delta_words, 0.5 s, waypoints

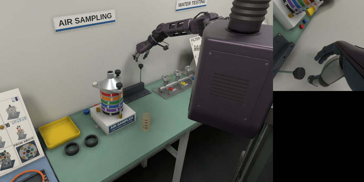R 28 481 1088, -20 90 38, -89 0 -45, 36, tips 12 15 105, 20 63 105, 6 64 105, -8 34 56, -18 33 50. Base. Camera 1487, 1 54 84, 100 -1 0

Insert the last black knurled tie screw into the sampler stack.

R right 5 down 18 away 12 tipaway 1t500500500i500501499m500501500r500500500l501500500 B500500500
